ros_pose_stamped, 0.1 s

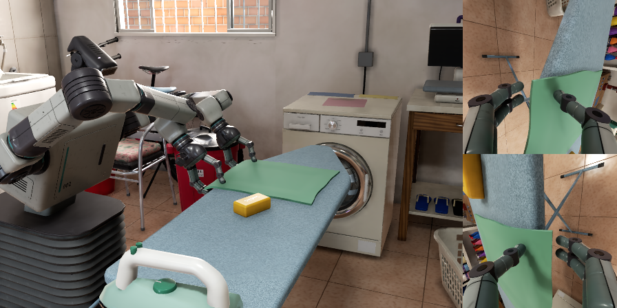R 575 114 880, 64 1 -77, -77 0 -64, 47, tips 0 -31 146, 12 33 147, -12 33 147. L 584 354 879, 64 0 -77, 77 1 64, 46, tips 0 30 146, 12 -33 147, -12 -33 147. Camera 1205 -1122 1399, -40 87 -29, 91 41 -2
right_pose: {position: {x: 0.5747, y: 0.1138, z: 0.8800}, orientation: {x: -0.667, y: 0.663, z: -0.238, w: 0.243}}
right_gripper: {position: 0.0467}
right_thumb: {thumb_x: 0.0000, thumb_y: -0.0307, thumb_z: 0.1455}
right_index: {index_x: 0.0115, index_y: 0.0334, index_z: 0.1468}
right_middle: {middle_x: -0.0115, middle_y: 0.0328, middle_z: 0.1466}
left_pose: {position: {x: 0.5842, y: 0.3535, z: 0.8792}, orientation: {x: 0.662, y: 0.668, z: 0.240, w: 0.241}}
left_gripper: {position: 0.0463}
left_thumb: {thumb_x: 0.0000, thumb_y: 0.0302, thumb_z: 0.1455}
left_index: {index_x: 0.0115, index_y: -0.0333, index_z: 0.1468}
left_middle: {middle_x: -0.0115, middle_y: -0.0332, middle_z: 0.1467}

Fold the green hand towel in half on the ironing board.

right_pose: {position: {x: 0.5752, y: 0.1140, z: 0.8822}, orientation: {x: -0.667, y: 0.663, z: -0.238, w: 0.243}}
right_gripper: {position: 0.0380}
right_thumb: {thumb_x: 0.0000, thumb_y: -0.0257, thumb_z: 0.1455}
right_index: {index_x: 0.0115, index_y: 0.0284, index_z: 0.1468}
right_middle: {middle_x: -0.0115, middle_y: 0.0278, middle_z: 0.1466}
left_pose: {position: {x: 0.5839, y: 0.3530, z: 0.8811}, orientation: {x: 0.662, y: 0.668, z: 0.240, w: 0.241}}
left_gripper: {position: 0.0376}
left_thumb: {thumb_x: 0.0000, thumb_y: 0.0252, thumb_z: 0.1455}
left_index: {index_x: 0.0115, index_y: -0.0283, index_z: 0.1468}
left_middle: {middle_x: -0.0115, middle_y: -0.0282, middle_z: 0.1468}
